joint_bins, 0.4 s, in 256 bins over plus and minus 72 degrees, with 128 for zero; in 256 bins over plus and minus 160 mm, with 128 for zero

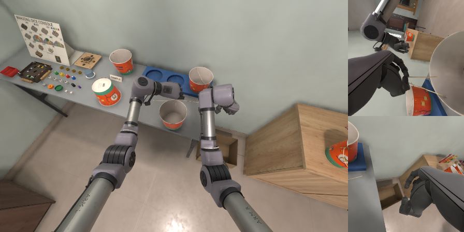R joints 34 -12 81 -39 -102 59, 579 -258 983, -5 12 -99, 40 -91 -13, 12, tips 15 27 108, 23 65 109, 5 44 75, -11 40 66, -27 38 59. L joints 46 -5 45 -119 78 51, 660 -33 1020, 52 -46 -72, 43 87 -25, 0, tips 15 -42 109, 21 -49 110, 5 -45 62, -12 -43 56, -28 -40 51. Torso joints 502. Base. Head 0 62. Camera 224 -1 1596, 47 0 -88, 0 -100 0

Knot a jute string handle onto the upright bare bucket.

128 128 128 128 128 128 35 128 128 128 128 128 128 128 128 128 128 128 128 128 128 128 128 128 128 128 128 128 0 128 128 128 128 128 128 128 128 128 128 128 128 128 128 128 128 129 130 128 128 128
